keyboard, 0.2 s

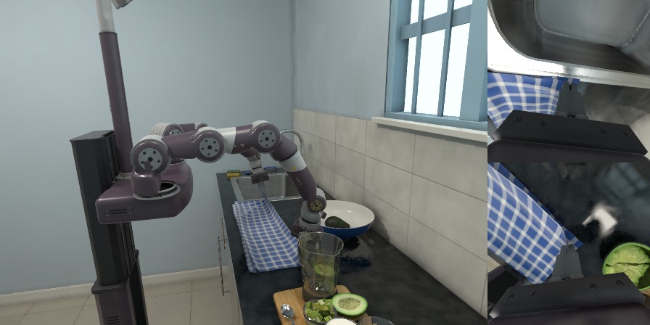R 171 573 947, -17 97 18, 83 24 -50, 2. L 80 572 1577, 20 96 -21, 97 -17 18, 2. Camera 1513, -1 24 97, 100 6 0

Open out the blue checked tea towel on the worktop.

R> a3 f6 w1 x2 L> a2 f5 s1 x2
